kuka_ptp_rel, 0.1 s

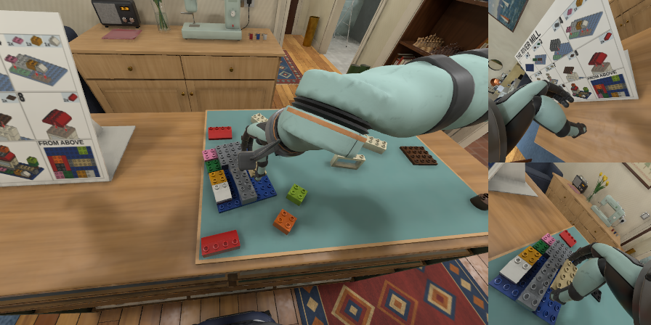R joints 123 68 -81 134 -132 88 -114, 472 -73 73, -2 10 -99, 99 16 0, 59, tips 13 3 104, 17 75 105, 3 76 105. L joints 153 104 -103 136 131 -125 139, 437 321 151, 0 0 -100, -77 -64 0, 44, tips 12 -11 104, 18 -67 105, 3 -67 105. Torso joints 105. Base. Head -9 32. Camera 251 -12 345, 62 -13 -77, -14 -99 5

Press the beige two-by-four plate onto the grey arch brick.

R: PTP_REL {A1 0.89, A2 -2.28, A3 -0.55, A4 -0.30, A5 -0.61, A6 1.44, A7 0.51}
R: GRIP(45.0)
L: GRIP(44.2)
